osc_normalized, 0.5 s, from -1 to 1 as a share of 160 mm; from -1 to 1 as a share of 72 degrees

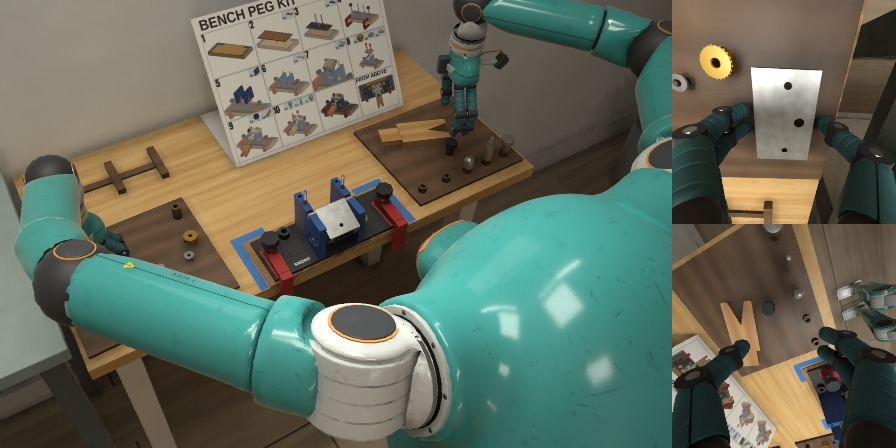R 514 -308 141, -1 0 -100, -93 38 0, 76, tips 0 -47 146, 12 46 147, -12 46 147. L 588 403 24, -1 -1 -100, 2 100 -1, 73, tips 0 46 145, 12 -45 146, -12 -45 146. Base. Camera -182 425 934, 54 -37 -75, -53 -85 3

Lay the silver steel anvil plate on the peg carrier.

[0.000, 0.000, 0.000, 0.000, 0.000, 0.000, -0.22, 0.000, 0.000, 0.000, 0.000, 0.000, 0.000, 0.000, 0.000, 0.000, 0.000, 0.000, 0.006, 0.000, 0.000, 0.000, 0.31, 0.000, -0.220, -0.054, 0.000, 0.171, -0.030, 0.000, 0.172, -0.031, 0.000, 0.000, 0.000]
